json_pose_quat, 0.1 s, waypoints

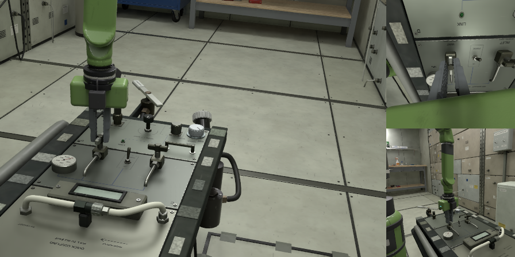R 191 264 35, 0 1 -100, 53 85 0, 15. Camera 1059 -128 497, -74 54 -41, 56 83 8
{"arm": {"position": [0.191, 0.264, 0.035], "rotation": [0.003, -0.276, -0.961, -0.003], "gripper": 0.015}}

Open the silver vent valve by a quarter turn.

{"arm": {"gripper": 0.034}}
